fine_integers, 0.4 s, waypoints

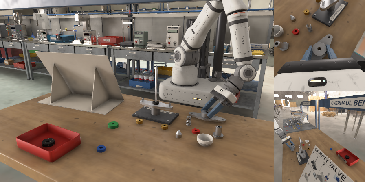R 371 218 32, 45 -51 -73, -75 -66 0, 47. Base. Camera 1275 421 420, -81 -50 -31, -52 85 -1
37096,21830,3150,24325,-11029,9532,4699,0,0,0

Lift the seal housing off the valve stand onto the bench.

37046,21830,2991,24308,-11026,9570,3906,18,2,-2
